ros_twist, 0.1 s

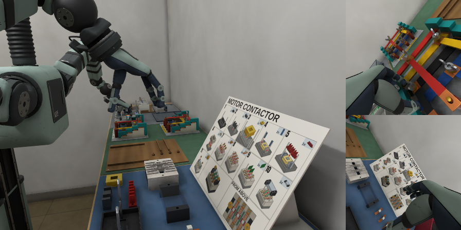R 368 -293 304, -1 0 -100, 95 30 -1, 81, tips 13 -10 103, 18 89 104, 3 90 105, -11 90 102. L 310 577 69, 0 0 -100, -100 -3 0, 28, tips 13 -9 105, 12 -63 104, 6 -37 63, -8 -34 56. Base. Camera 367 -781 394, 16 96 -23, 98 -17 -4

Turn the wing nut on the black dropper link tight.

right_twist: {linear: {x: 0.000, y: 0.000, z: 0.000}, angular: {x: 0.00, y: 0.00, z: 0.00}}
right_gripper: {position: 0.081}
right_thumb: {thumb_x: 0.000, thumb_y: 0.000, thumb_z: 0.000}
right_index: {index_x: 0.000, index_y: 0.000, index_z: 0.000}
right_middle: {middle_x: 0.000, middle_y: 0.000, middle_z: 0.000}
right_ring: {ring_x: 0.000, ring_y: 0.000, ring_z: 0.000}
left_twist: {linear: {x: -0.077, y: -0.056, z: -0.002}, angular: {x: 0.00, y: 0.00, z: 0.00}}
left_gripper: {position: 0.032}
left_thumb: {thumb_x: 0.000, thumb_y: 0.000, thumb_z: 0.000}
left_index: {index_x: -0.002, index_y: -0.016, index_z: 0.002}
left_middle: {middle_x: 0.000, middle_y: 0.000, middle_z: 0.000}
left_ring: {ring_x: 0.000, ring_y: 0.000, ring_z: 0.000}
cmd_vel: {linear: {x: 0.000, y: 0.000}, angular: {z: 0.00}}
